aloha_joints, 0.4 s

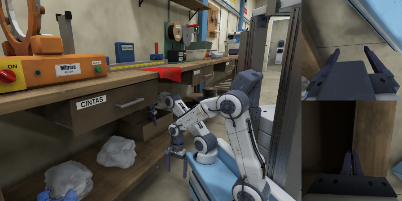R joints 64 48 59 -19 69 -99, 470 -736 110, -23 -20 -95, -66 75 0, 4. L joints -54 10 121 0 49 -81, 480 -84 110, 0 0 -100, -71 71 0, 80. Torso joints 52. Camera 715 662 707, -15 -95 -26, -99 16 -3
[-0.936, 0.176, 2.115, -0.007, 0.849, -1.413, 1.00, 1.115, 0.846, 1.023, -0.323, 1.206, -1.732, 0.05, 0.052]

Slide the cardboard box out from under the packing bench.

[-0.936, 0.176, 2.115, -0.007, 0.849, -1.413, 1.00, 1.113, 0.805, 1.102, -0.328, 1.170, -1.716, 0.05, 0.052]
